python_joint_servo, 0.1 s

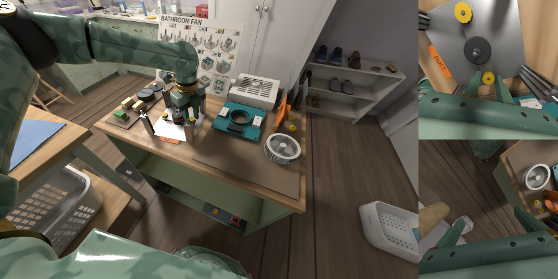R joints 150 68 -107 108 -120 141 -163, 418 -359 1114, 0 0 -100, 50 87 0, 110. L joints 122 31 -120 90 132 -84 133, 559 183 899, 0 0 -100, 84 -54 0, 32. Torso joints 236. Base. Head 14 51. Camera 185 19 1264, 61 16 -78, 25 -97 0
right.servo_j([2.613, 1.178, -1.875, 1.889, -2.086, 2.464, -2.837])
right.gripper.move(0.110)
left.servo_j([2.130, 0.546, -2.100, 1.577, 2.302, -1.464, 2.326])
left.gripper.move(0.032)
torso.move(0.236)
base.move(0.000, 0.000, 0.000)
head.move(0.249, 0.887)

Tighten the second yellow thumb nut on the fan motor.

left.servo_j([2.135, 0.541, -2.109, 1.569, 2.310, -1.458, 2.369])
